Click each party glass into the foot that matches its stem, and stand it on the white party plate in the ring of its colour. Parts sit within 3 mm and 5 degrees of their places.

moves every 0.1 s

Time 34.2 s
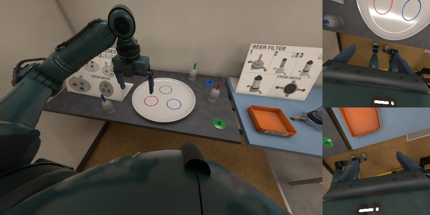C549 R646570294500600500597500476110e571505291 L475570334500600500597500476110e409547318

L500500500500500500460
L497501500501500500460
L492503501503500499460e489498494
L486506502506500498460e478493488
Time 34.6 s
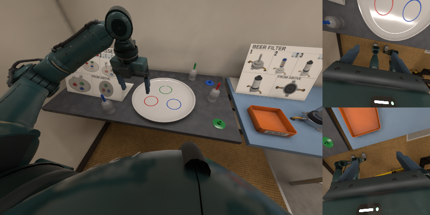C549 R646570294500600500597500476110e571505291 L472571335501600503597500476087e407547317

L479508503509500498460e470490482
L472510504511500498462e462490474
L466513505513500497500e457493465
L464514506514500496500
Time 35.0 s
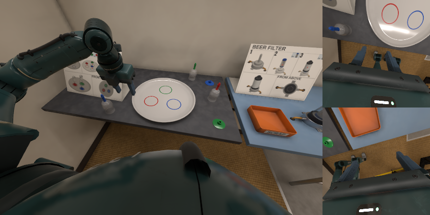C549 R646570294500600500597500476110e571505291 L460576337505598520597500476051e391543306

L464516507515500496500
L465515508515500496500
L464516507515500497500
L463515507515500497500
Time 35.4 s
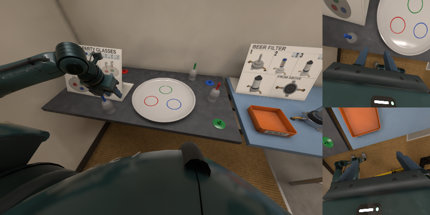C549 R646570294500600500597500476110e571505291 L445583340510591541597500476044e375541286

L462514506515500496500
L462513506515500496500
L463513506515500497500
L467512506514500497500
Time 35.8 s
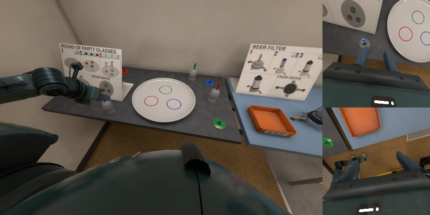C549 R646570294500600500597500476110e571505291 L430588343514580559597501476044e367531263

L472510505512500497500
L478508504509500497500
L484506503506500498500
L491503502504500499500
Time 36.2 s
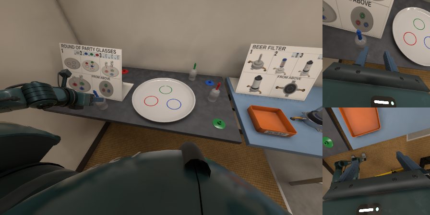C549 R646570294500600500597500476110e571505291 L421592345517571568597500476044e367525254

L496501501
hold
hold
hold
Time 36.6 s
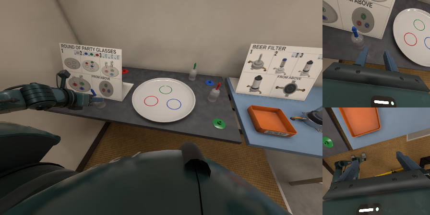C549 R646570294500600500597500476110e571505291 L421592345517571569597500476044e367525253

L497500502
L493500504500499500500
L488500506
L485501507500498500500
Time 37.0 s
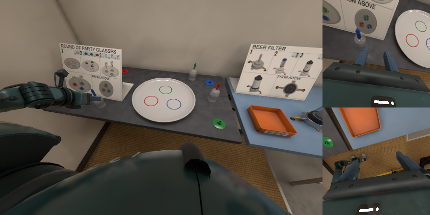C549 R646570294500600500597500476110e571505291 L417592347516571569597500477044e367525253

L482501511500497500500
L481501513500497500500
L483501514500497500500
L485501513500497500500
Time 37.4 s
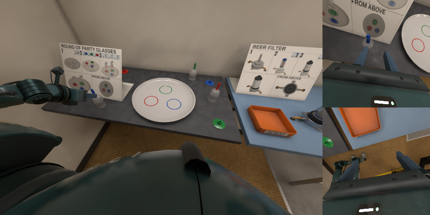C549 R646570294500600500597500476110e571505291 L410592352513571569598500481044e367525254

L489502512500497500500
L493503512500497500500
L497504512
L499506512
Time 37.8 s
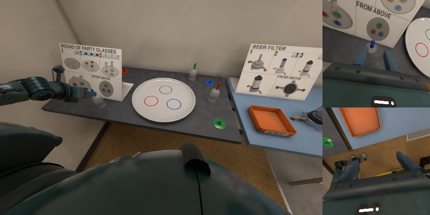C549 R646570294500600500597500476110e571505291 L407593357511571570599500484044e367527257

L500510513
L501513514
L502514512
L502513510
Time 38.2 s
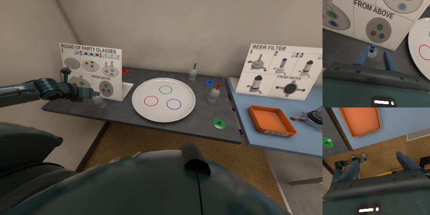C549 R646570294500600500597500476110e571505291 L408599363511571570599500484044e367531263

L502511508
L502508506
hold
L500501501
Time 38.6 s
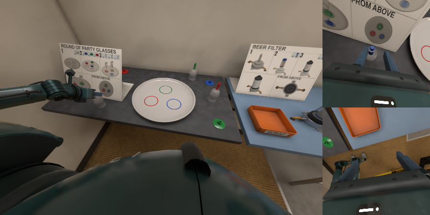C549 R646570294500600500597500476110e571505291 L408602365511571570599500484044e368533266

L500500500
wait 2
L499500501
L497500502
L495500503
L493500504
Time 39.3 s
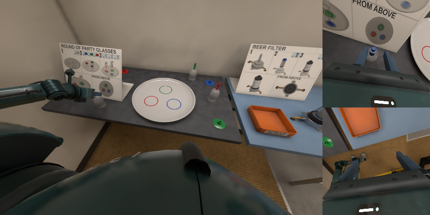C549 R646570294500600500597500476110e571505291 L407602366511571570599500484044e368533266

L493500504
L495501503
hold
hold
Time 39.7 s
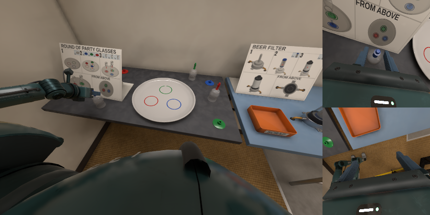C549 R646570294500600500597500476110e571505291 L405602367511571570599500484044e368533266

hold
L500500500500500500460
L500500500500500500460
L500500500500500500460
L500499500500500500466
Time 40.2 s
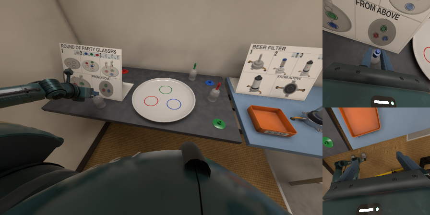C549 R646570294500600500597500476110e571505291 L405602367511571570599500484020e368533266

hold
hold
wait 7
R501500499
R502499498500499499500
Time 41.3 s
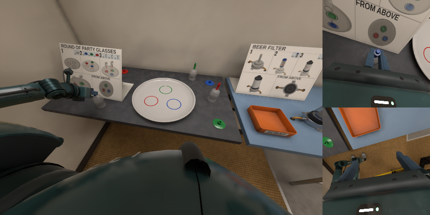C549 R646570293500600500597500476110e571505291 L405602367511571570599500484013e368533266

R504498497500497499500
R505497496499496498500e501504502
R506496494499495498500e501507503
R507496493499494497500e501507503
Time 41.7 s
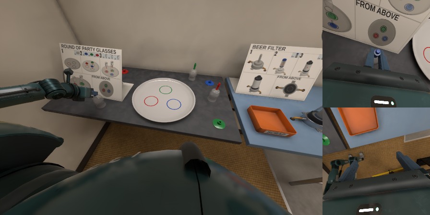C549 R648569292503600499598497481110e572507292 L405602367511571570599500484013e368533266

R509495492499494497500e502507502 L500501500
R510494491498493497500e503508502
R511492490497491496500e503508502
R512490490497489495500e503509503
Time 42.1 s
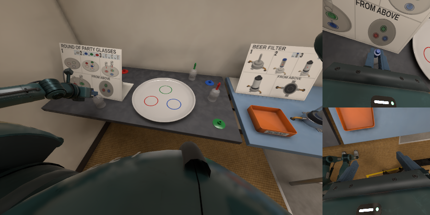C549 R652566288508600497599492492110e573509293 L405602367511571570599500484013e368533266

R513489489497488495500e503510503
R513488489496487495500e504511503
R513487489495486494500e503513503
R514484489494485493500e503514503
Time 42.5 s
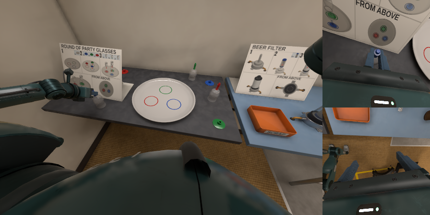C549 R657561283516598494598485512110e574514294 L405602367511571570599500484013e368533267

R514482489494483493500e503515503
R513480490493482493500e504515503
R512479491491480493500e503516503
R511478492489479493500e502518503
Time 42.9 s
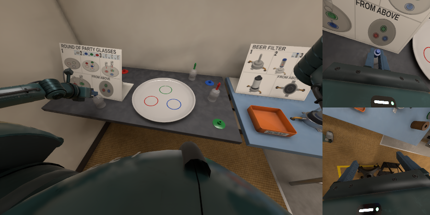C549 R662554280527596490591478535110e576520295 L405602367511571570599500484013e368533267

R509476494488478493500e504518502
R508474496486477492500e503519502
R507472500484475492500e502520502
R505471503482473493500e503520501
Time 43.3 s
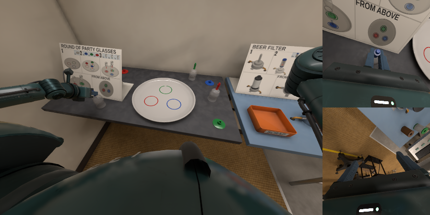C549 R667542277543588483568481571110e577529296 L405602367511571570599500484013e368533267

R502472506481472493500e502521501
R499472510478472494500e503523500 Le500502500
R496471514476471494500e503522499
R493474518473470494500e502524499
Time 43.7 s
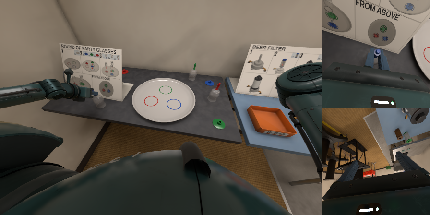C549 R666529281559578478532503595110e578537296 L405602367511571570599500484013e368533266

R491475522471469494500e502524498
R487478526468469495500e502526497
R483481530465469496500e502525496
R480486534462469497500e501526495
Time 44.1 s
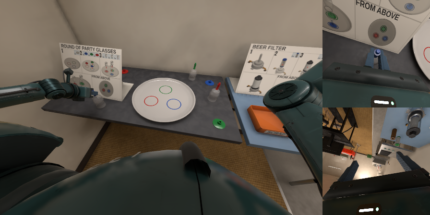C549 R661520292575562476491546588110e579548295 L405602367511571570599500484013e368533266

R477491538460469497500e501526494
R473496540457470496500e501528493
R470501540455472495500e504530490
R470504537454475494500e508530487
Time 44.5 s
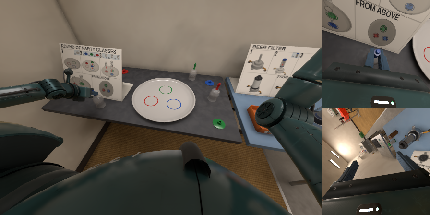C549 R650517309588543478466587535110e580559291 L405602367511571570599500484013e368533266

R475505529457482490500e516529482
R483502516466491483500e527528475
R494496501479500476500e539523468
R503489488492505471500e545516463
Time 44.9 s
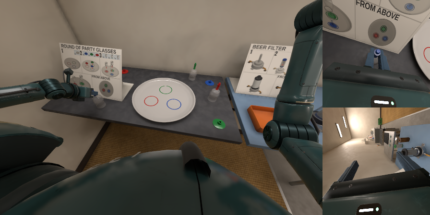C549 R642518316597510477486597483110e590571282 L405602367511571570599500484013e368533266

R507485482501504468500e547510459
R508485480503502469500e545506456
R509488481501499471500e542502453
R509490483497496473500e539499449
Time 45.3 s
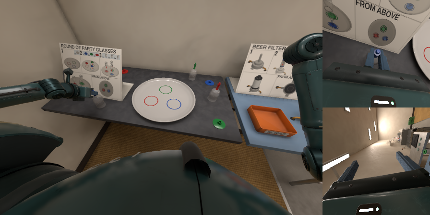C549 R645512309591468474529594483110e609573263 L405602367511571570599500484013e368533266

R508492485491494476500e535496445
R505492488486493479500e531493444
R500490493483491480500
R491488502480487480500
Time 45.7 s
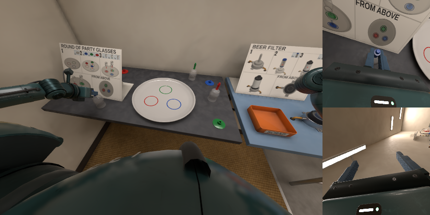C549 R647508304577437493559576472110e622571240 L405602367511571570599500484013e368533266

R477487518478478480500
R461490535480469482500
R449496545484462487500
R443503549488457493500 L500500501
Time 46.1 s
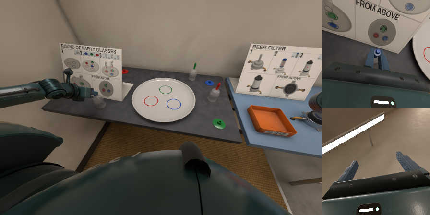C549 R633505317552424540585550485110e628561225 L405602367511571570599500484013e368533266

R439507547490455499500e502493502
R436510543490455503500e501494508
R434511537489456505500e501495510
R432512531488457506500e500497513
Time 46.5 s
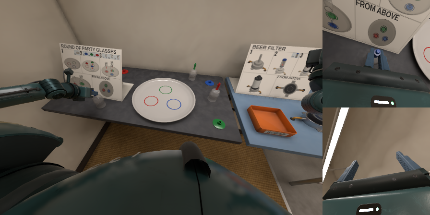C549 R607509335516433573578554532110e629559227 L405602367511571570599500484013e368534267

R431513525487459507500e499497516
R432514519486461508500e499496517
R434515512484464507500e499495516
R436516506483466506500e499496515
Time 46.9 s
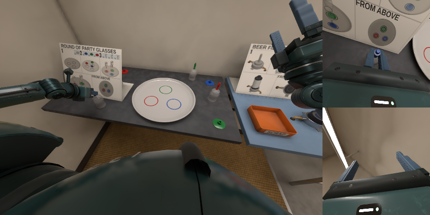C549 R578515343478450583546570555110e628558234 L405602367511571570599500484013e368533266

R439517501482468505500e498495516
R443518498481471504500e498494516
R448518494480474503500e498493515
R452519490480476502500e498493514
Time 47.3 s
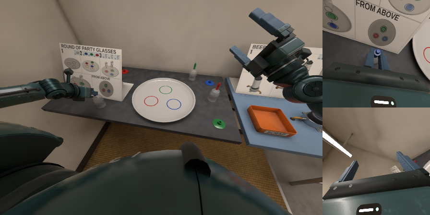C549 R555524343446470579519587546110e628556240 L405602367511571570599500484013e368533267

R457519488481479501500e498493514
R463519487482481500500e498494512
R468519486482484499500e498493511
R472518484483485498500
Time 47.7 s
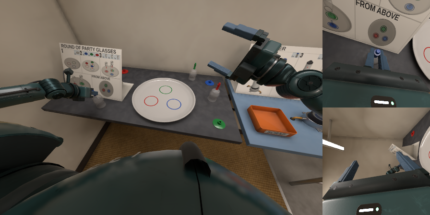C549 R540531338428486568508596528110e627553244 L405602367511571570599500484013e368533266

R476517485484487497500
R480516486486489497500
R483514487487491497500
R486513488488493497500
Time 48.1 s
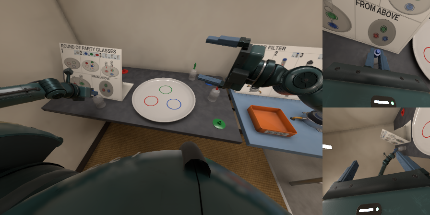C549 R530538332417503555509599507110e627550248 L405602367511571570599500484013e368533266

R489511489490494497500
R492509491492495498500
R494507492494496498500
R496506494495497498500
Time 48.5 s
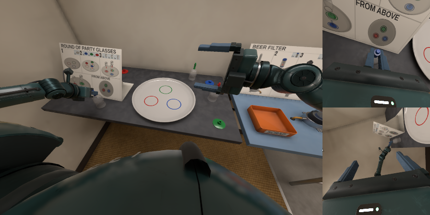C549 R526543327413514546512599493110e626548249 L405602367511571570599500484013e368533266

R497504496
hold
hold
R500500500499500500500
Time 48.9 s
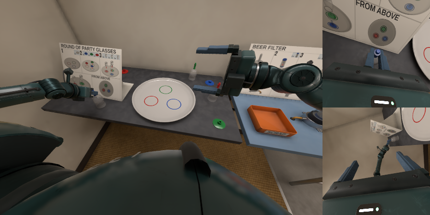C549 R525544326412516545513599491110e626548249 L405602367511571570599500484013e368533266

hold
R500500500500500500500
R500500500501500500478 L500497500
L500491499
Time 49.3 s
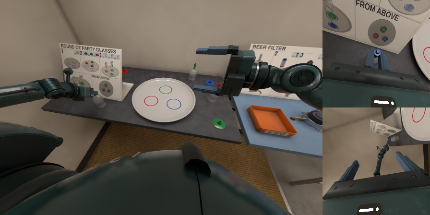C549 R525544326412516545514599491102e626548249 L405601367511571570599500484013e368533266

R500500500500500499500 L501482499
R500501501500500498500 L502473498
R500502501500500497500 L503472497499499499500
R500502500500501497500 L504478497496498497500
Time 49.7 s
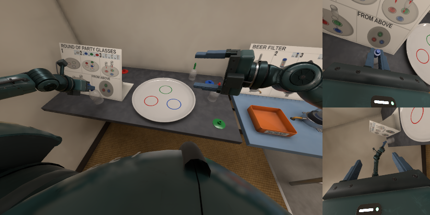C549 R525544327413519545516598491088e626547250 L406591366511572569599499485013e367531263

R500502500500501497500 L505486497493497495500
R501502500500501497500 L506491496490495493500
R501502500500500497500 L507494495488494491500
R500502500500500497500 L508494495488495490500
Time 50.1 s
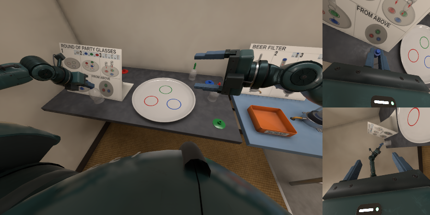C549 R525545326414522546520598491088e627544250 L408587364514579560599488492013e367531265

R500502501500501497500 L509494496488495491500
R500502501501501497500 L510494495487494491500
R501502500501501497500 L511494495487494491500
R500502500500500497500 L512494495488495491500
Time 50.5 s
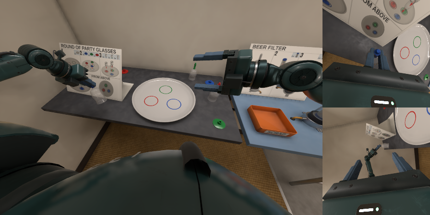C549 R525546327416526547525596491088e627543250 L413584362522587545596473505013e368534269

R500502500500500497500 L512495495488495491500
R500502501500501497500 L513495495488494490500
R501503501500501497500 L515495494487494490500
R501502500500500497500 L516495494487494491500
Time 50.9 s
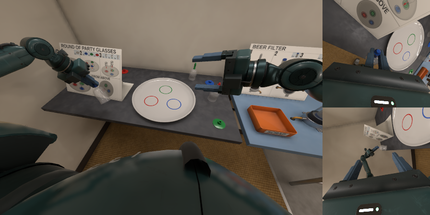C549 R525547327417530547529595491088e627541251 L419582359531590530591462519013e370536274

R500502500501500497500 L516496494488494491500
R500502500501501497500 L517496494488495491500
R500502500500501497500 L518495493488495491500
R500502501500501497500 L520496492488494491500
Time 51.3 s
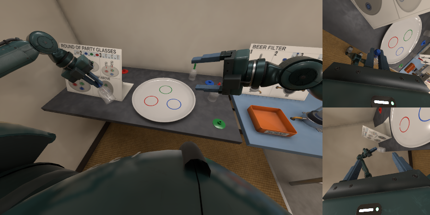C549 R526548327419533548533594491088e627540251 L427580356541590517583456533013e372539279

R500502501500500497500 L521496493488494491500
R500502500500500497500 L521496493487495490500
R500502500500501497500 L522495494487495490500
R500502500500501497500 L522496494488494491500e505501511
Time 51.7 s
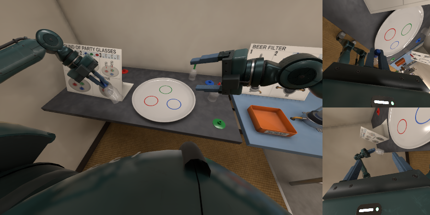C549 R525549327421536549536593491088e626538252 L434579354551586506575453547013e374541283

R500502500501500497500 L524496494488494491500
R500502500501500497500 L525496493488494491500
R500501500500501497500 L525496493487495491500
R501501500500501497500 L526496493488495490500
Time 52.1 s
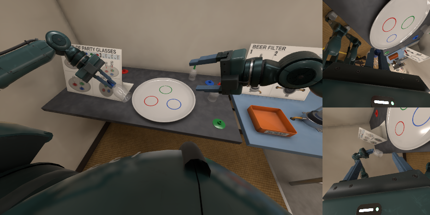C549 R525549327423539550541591491088e626537252 L446576350562578494563454563012e376542287

R501502500500500497500 L527496492488494490500
R501502500500500497500 L528497491488494491500
R500502500500501497500 L528497491487494491500
R500502500500501497500 L528496492488494490500
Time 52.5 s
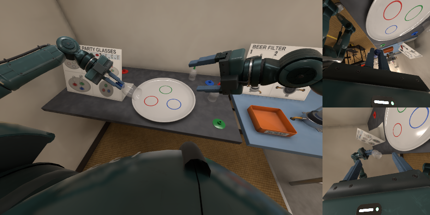C549 R526550327425543551545589491088e626536253 L458575347573567487551459576012e378545290

R500502500501501497500 L529496492488495490500
R500501501501500497500 L531496492488495490500
R501502501500500497500 L532496493488494491500
R501502501500501497500 L533497494488494491500
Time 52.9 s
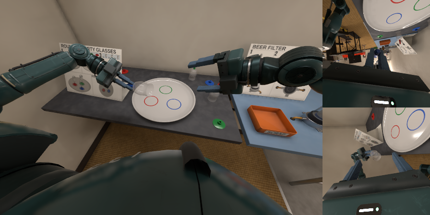C549 R526551328427545551548587491088e625535254 L469574344581556483541466585012e380548292

R501502500500501497500 L534497493488494491500
R500502500500500497500 L535497493487494490500
R500502500500500497500 L535496492487494490500e508508508
R500502501501501497500 L536496491488495490500
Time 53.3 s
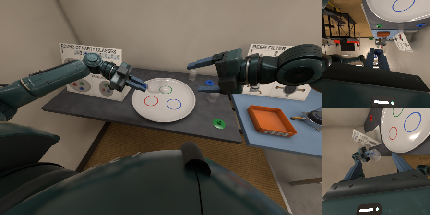C549 R526552328430549552552585491088e625534254 L486572340590539481528480594012e383552296

R500501500501501497500 L537496491488495491500
R500502500500501497500 L538497491488494491500
L535497492489494491500
R500502500500500498500 L530497492490495492500
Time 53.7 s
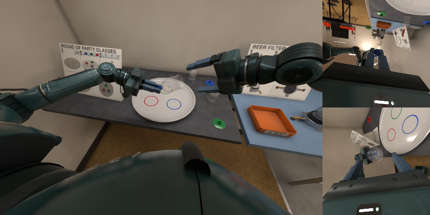C549 R526553328432551553555583491088e625533255 L501571337596524483519493598012e388558299

L524497494492496494500
R501501500500500498500 L518498496494497496500
L511499498
R500500500 L505500499499500499500
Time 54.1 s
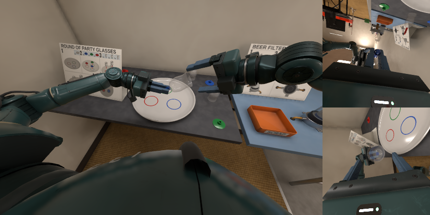C549 R526553328433552553557582491088e624533256 L507570335597518485515500599012e391561301

hold
hold
hold
R498501501500500500491
R496503503
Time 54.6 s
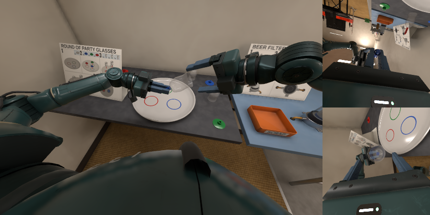C549 R526553328433552553557582491087e624533256 L508570335597518485516500599012e392561301

R493506505499499500500
R491507506
R489509508499498501500
R487510509499498501500
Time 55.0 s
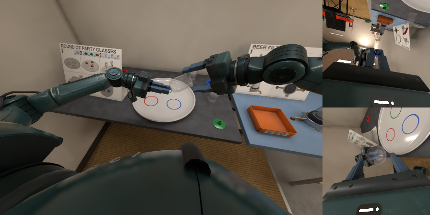C549 R523555330433553552557582491079e622534260 L508570335597518485516500599012e391561301

R486511510498498500500
R486511510498498500500
R488510509499498500500
R491509507499498501500
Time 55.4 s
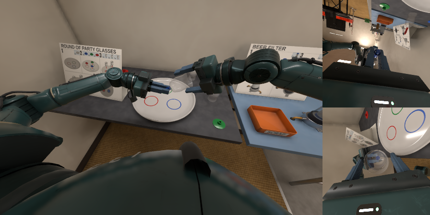C549 R517560334430554548557582491079e618536267 L508570335597518485516500599012e392561301

R493506505
R495504504
R497502502
hold
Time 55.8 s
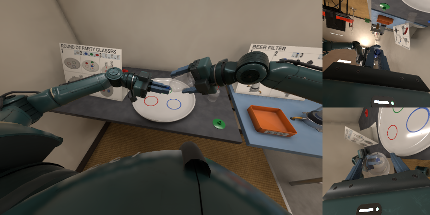C549 R514562336429553546556582491079e616537269 L508570335597518485516500599012e392561301

hold
R500500500500500500460
R500500500500499500460
R500500500500499500460
